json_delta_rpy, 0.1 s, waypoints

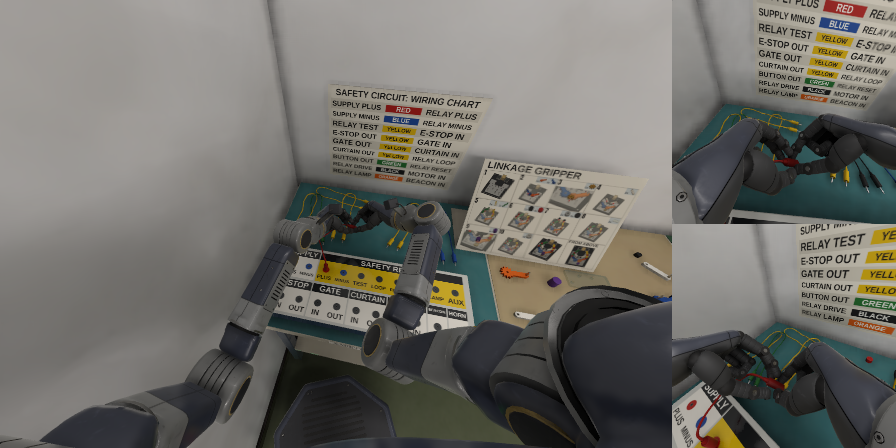R 544 -163 119, 3 68 -73, 100 -5 -1, 1, tips 15 36 124, 16 59 126, 7 45 63, -10 42 56, -22 42 51. L 543 -139 128, -2 -69 -72, -100 3 0, 16, tips 15 -31 124, 24 -62 126, 6 -62 125, -10 -40 66, -22 -39 59. Base. Head -11 52. Camera 108 -15 708, 61 -12 -78, -19 -98 0

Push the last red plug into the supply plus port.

{"right": {"position": {"x": -0.3, "y": 0.4, "z": -0.1}, "thumb": {"thumb_x": 1.0, "thumb_y": 8.9, "thumb_z": -2.7}, "index": {"index_x": 1.7, "index_y": -8.4, "index_z": -2.5}, "middle": {"middle_x": 0.0, "middle_y": 0.0, "middle_z": -0.2}, "ring": {"ring_x": 0.7, "ring_y": -0.6, "ring_z": 0.5}, "little": {"little_x": 0.6, "little_y": -0.6, "little_z": 0.1}}, "left": {"position": {"x": 0.5, "y": -0.4, "z": -0.1}, "rotation": {"roll": 0.0, "pitch": 0.0, "yaw": 0.1}, "grip": 0.12, "thumb": {"thumb_x": 0.0, "thumb_y": -3.1, "thumb_z": 0.0}, "index": {"index_x": 0.0, "index_y": 3.5, "index_z": 0.0}, "middle": {"middle_x": 0.0, "middle_y": 3.0, "middle_z": 0.0}, "ring": {"ring_x": -0.1, "ring_y": -0.3, "ring_z": -0.1}, "little": {"little_x": 0.2, "little_y": 0.0, "little_z": 0.0}}, "base": {"forward": 0.3, "left": 0.4, "turn_left": 0.0}, "head": {"pan": 0.1, "tilt": 0.0}}
